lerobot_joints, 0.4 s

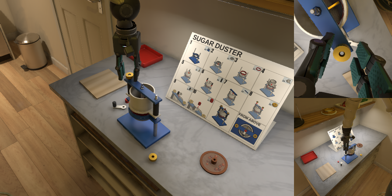R joints 142 -10 -26 126 50 -31 107, 568 -370 217, 0 0 -100, -20 98 0, 40. Torso joints 774. Base. Camera -46 -654 680, 72 25 -65, 33 -94 0
{"j1.pos": 141.8, "j2.pos": -10.1, "j3.pos": -26.4, "j4.pos": 126.1, "j5.pos": 49.8, "j6.pos": -31.4, "j7.pos": 107.3, "grip.pos": 36, "t1.pos": 774.3, "forward.pos": 0.0, "left.pos": 0.0, "turn_left.pos": 0.0}

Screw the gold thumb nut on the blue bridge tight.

{"j1.pos": 145.9, "j2.pos": -0.7, "j3.pos": -19.9, "j4.pos": 126.2, "j5.pos": 28.8, "j6.pos": -24.2, "j7.pos": 70.7, "grip.pos": 36, "t1.pos": 774.3, "forward.pos": -0.1, "left.pos": 0.0, "turn_left.pos": 0.0}
